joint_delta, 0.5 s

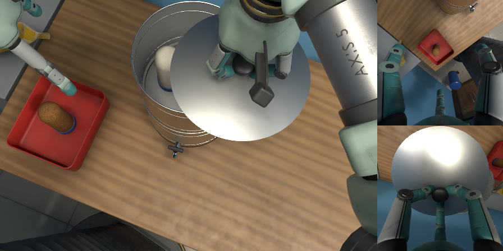R joints 100 9 -87 64 -125 123 103, 584 -32 363, -1 0 -100, 0 100 0, 22, tips 0 -20 146, 17 11 146, -14 9 146. L joints 126 48 -117 118 -98 96 -58, 421 241 358, 0 -1 -100, -2 -100 1, 142, tips 0 82 147, 71 -41 147, -72 -41 147. Torso joints 442. Camera 368 -74 797, 21 13 -97, 54 -84 1

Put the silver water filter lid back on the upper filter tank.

R499370491344503483482486t498521489i474485483m526486483 L500499500500500500501499t500500500i499500500m500500500
